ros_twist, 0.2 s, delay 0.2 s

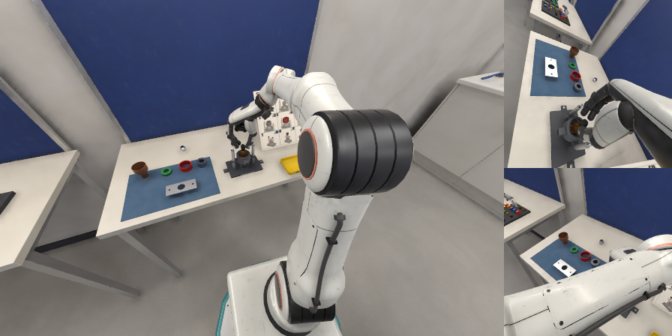R 599 31 140, 0 0 -100, 53 85 0, 24, tips 21 44 176, 34 89 178, 9 89 177, -14 57 94, -30 55 85. Camera 20 136 592, 68 -17 -72, -25 -97 0

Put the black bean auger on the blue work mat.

twist: {linear: {x: 0.001, y: 0.002, z: -0.002}, angular: {x: -0.01, y: -0.02, z: -0.74}}
gripper: {position: 0.024}
thumb: {thumb_x: 0.000, thumb_y: 0.000, thumb_z: 0.000}
index: {index_x: 0.000, index_y: 0.000, index_z: 0.000}
middle: {middle_x: 0.000, middle_y: 0.000, middle_z: 0.000}
ring: {ring_x: 0.000, ring_y: 0.000, ring_z: 0.000}
little: {little_x: 0.000, little_y: 0.000, little_z: 0.000}
